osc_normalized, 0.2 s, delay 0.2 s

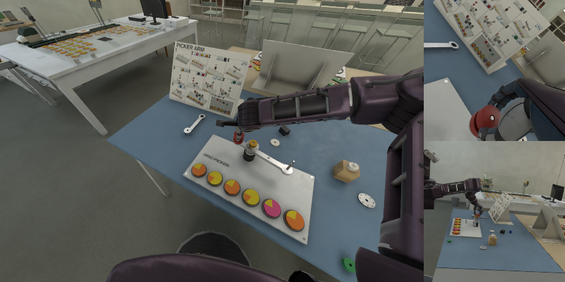R 503 -19 107, 0 0 -100, 100 0 0, 31, tips 13 16 104, 20 60 105, 5 60 105, -8 36 47, -18 35 43. Base. Camera 126 13 511, 62 12 -78, 19 -98 0

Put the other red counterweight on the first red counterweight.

[0.002, 0.002, -0.004, 0.000, 0.000, 0.000, 0.11, -0.001, -0.054, 0.006, 0.001, 0.033, 0.005, -0.003, 0.039, 0.007, 0.000, 0.000, 0.000, 0.000, 0.000, 0.000, 0.000, 0.000, 0.000]
